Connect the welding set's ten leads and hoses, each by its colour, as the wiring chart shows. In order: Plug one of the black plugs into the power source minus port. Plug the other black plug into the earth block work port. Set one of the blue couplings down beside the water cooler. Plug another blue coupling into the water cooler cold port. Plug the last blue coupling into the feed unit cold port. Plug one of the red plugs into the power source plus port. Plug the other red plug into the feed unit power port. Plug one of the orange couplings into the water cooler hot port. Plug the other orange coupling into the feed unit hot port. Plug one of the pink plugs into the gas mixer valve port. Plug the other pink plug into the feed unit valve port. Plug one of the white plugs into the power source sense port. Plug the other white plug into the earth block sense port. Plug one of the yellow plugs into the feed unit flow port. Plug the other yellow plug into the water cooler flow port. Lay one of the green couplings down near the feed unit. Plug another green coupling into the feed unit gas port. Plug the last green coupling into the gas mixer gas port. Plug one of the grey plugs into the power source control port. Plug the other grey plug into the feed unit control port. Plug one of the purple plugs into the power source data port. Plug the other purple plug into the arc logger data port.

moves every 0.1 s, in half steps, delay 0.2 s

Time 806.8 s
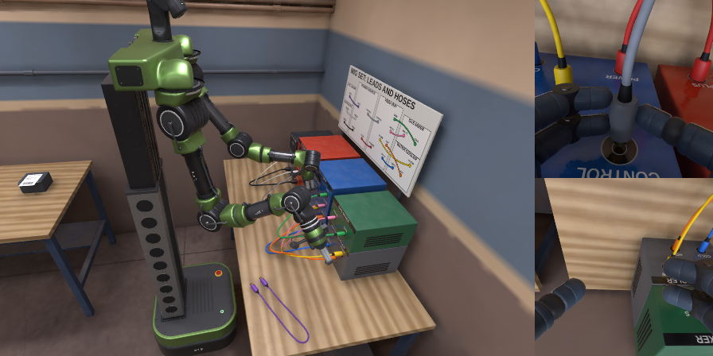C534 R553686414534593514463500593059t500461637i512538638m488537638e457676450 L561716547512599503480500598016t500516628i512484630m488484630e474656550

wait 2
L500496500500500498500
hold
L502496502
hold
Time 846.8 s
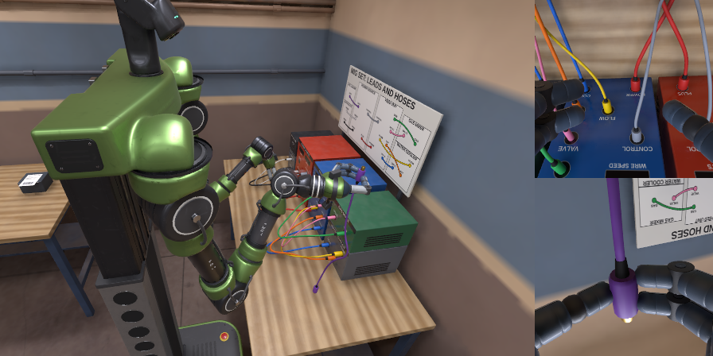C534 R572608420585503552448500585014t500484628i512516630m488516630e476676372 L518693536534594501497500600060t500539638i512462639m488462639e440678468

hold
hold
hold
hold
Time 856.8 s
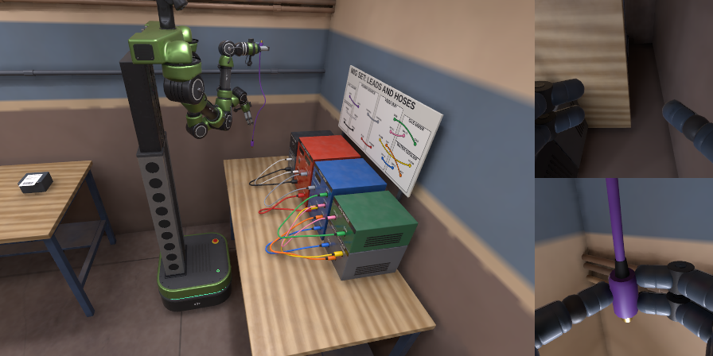C534 R496566667547504588412500547014t500484628i512516630m488516630e445645599 L482693710534594501497500600060t500539638i512462639m488462639e403678642

B500507500
hold
hold
hold
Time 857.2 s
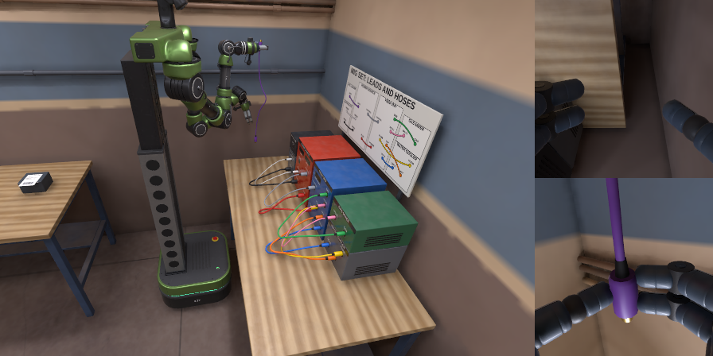C534 R496566670547504588412500547014t500484628i512516630m488516630e444645602 L481693714534594501497500600060t500539638i512462639m488462639e403679646

hold
hold
hold
hold
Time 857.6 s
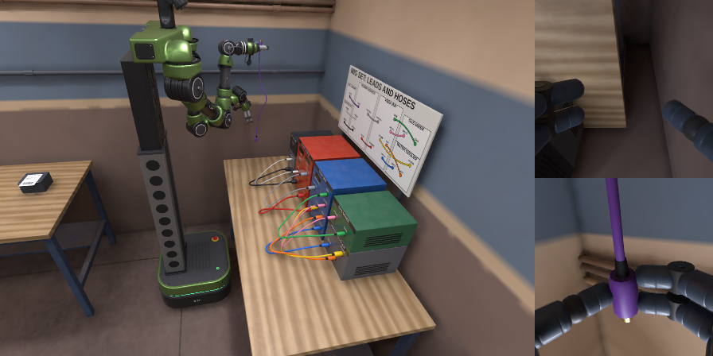C534 R496566670547504588412500547014t500484628i512516630m488516630e444645602 L481693713534594501497500600060t500539638i512462639m488462639e403678645

hold
hold
hold
hold
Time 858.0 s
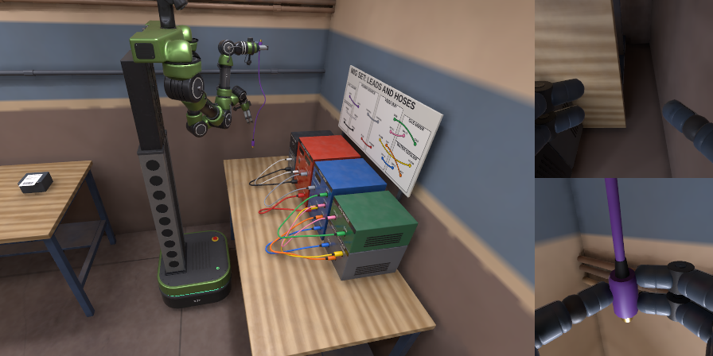C534 R496566670547504588412500547014t500484628i512516630m488516630e444645602 L481693714534594501497500600060t500539638i512462639m488462639e403678645

hold
hold
hold
hold
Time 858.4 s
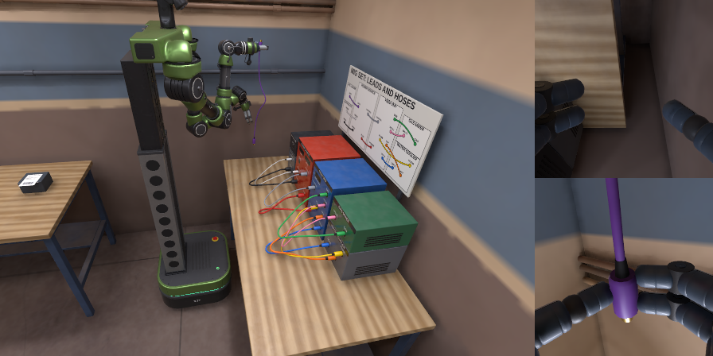C534 R496566670547504588412500547014t500484628i512516630m488516630e444645602 L481693714534594501497500600060t500539638i512462639m488462639e403678645

hold
hold
hold
hold
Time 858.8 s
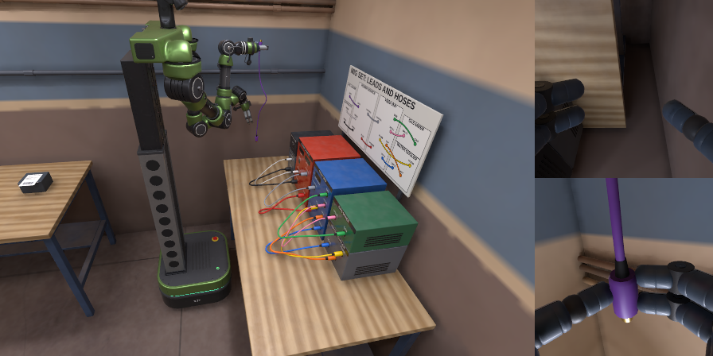C534 R496566670547504588412500547014t500484628i512516630m488516630e444645602 L481693713534594501497500600060t500539638i512462639m488462639e403678645

hold
hold
hold
hold
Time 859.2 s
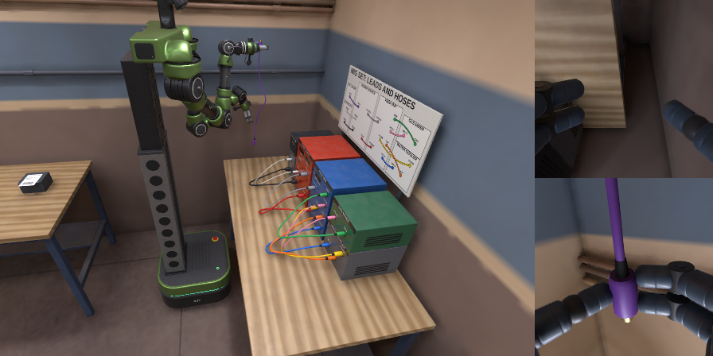C534 R496566670547504588412500547014t500484628i512516630m488516630e444645602 L481693714534594501497500600060t500539638i512462639m488462639e403678645

hold
hold
hold
hold
